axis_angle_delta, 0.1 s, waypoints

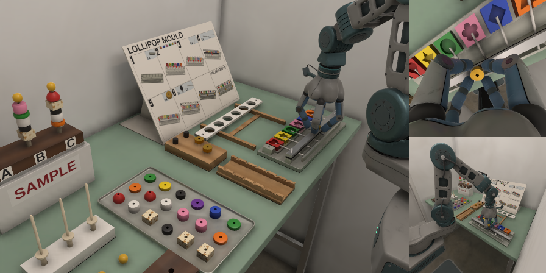R 447 -211 911, 0 0 -100, -97 -25 0, 29, tips 0 -24 157, 24 0 157, 0 24 157, -24 0 157. Base. Camera 143 758 1434, 51 -68 -52, -78 -62 4

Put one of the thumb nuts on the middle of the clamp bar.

position: 0.0 0.1 0.0; rotation: 0.08 0.23 0.97 0.2; gripper: 3.7; thumb: 0.0 -0.5 0.0; index: 0.4 0.0 -0.1; middle: 0.0 0.4 0.0; ring: -0.5 0.0 0.0
base: 0.0 0.0 0.0
